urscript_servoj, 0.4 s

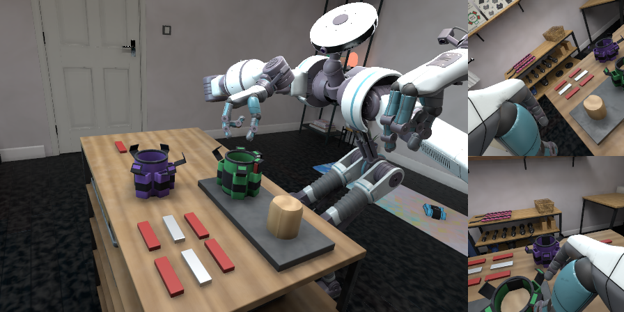R joints 117 11 -72 118 39 -100 123, 648 245 170, 18 54 -82, 95 -31 1, 25, tips 21 26 153, 22 89 155, 9 54 93. L joints 28 76 59 105 84 -105 4, 498 671 303, 0 0 -100, -100 0 0, 19, tips 22 -31 153, 22 -86 155, 8 -54 93. Torso joints 278. Camera 980 1054 463, -34 -86 -39, -94 33 10
servoj([2.0452, 0.1898, -1.2596, 2.0605, 0.6887, -1.7409, 2.1405]) # right
rq_move(201) # right
set_thumb([0.021, 0.026, 0.153]) # right
set_index([0.022, 0.089, 0.155]) # right
set_middle([0.009, 0.054, 0.093]) # right
servoj([0.4924, 1.3312, 1.0248, 1.8388, 1.4630, -1.8311, 0.0657]) # left
rq_move(215) # left
set_thumb([0.022, -0.031, 0.153]) # left
set_index([0.022, -0.086, 0.155]) # left
set_middle([0.008, -0.054, 0.093]) # left
set_torso([0.278])

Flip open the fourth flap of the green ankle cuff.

servoj([2.0463, 0.1831, -1.3306, 2.0569, 0.6684, -1.7043, 2.2028]) # right
set_thumb([0.021, 0.025, 0.153]) # right
set_index([0.022, 0.090, 0.155]) # right
servoj([0.4920, 1.3296, 1.0240, 1.8394, 1.4621, -1.8300, 0.0653]) # left
rq_move(214) # left
set_thumb([0.022, -0.030, 0.154]) # left
set_torso([0.279])
